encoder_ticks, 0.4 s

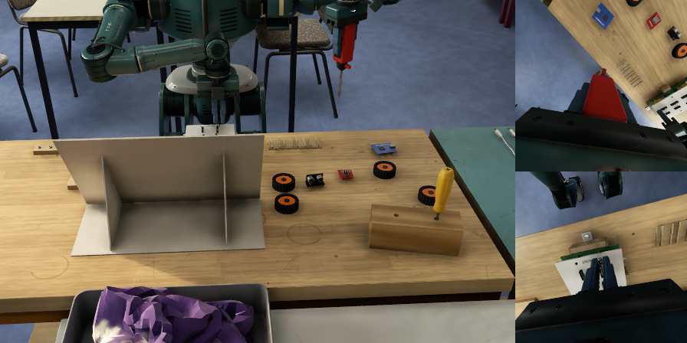R joints 77 10 -83 107 -101 98 94, 342 36 89, 0 0 -100, -2 100 0, 8. L joints 42 95 -12 128 -67 111 75, 275 376 264, 0 0 -100, 58 -81 0, 42. Torso joints 403. Base. Camera 1806 93 844, -84 3 -54, 3 100 0
2924,2160,1098,3266,896,3162,3123,8,2526,3133,1907,3500,1281,3306,2901,42,403,0,0,2048

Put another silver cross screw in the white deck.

2921,2164,1096,3269,892,3158,3121,5,2527,3132,1909,3499,1282,3308,2902,32,403,0,0,2048
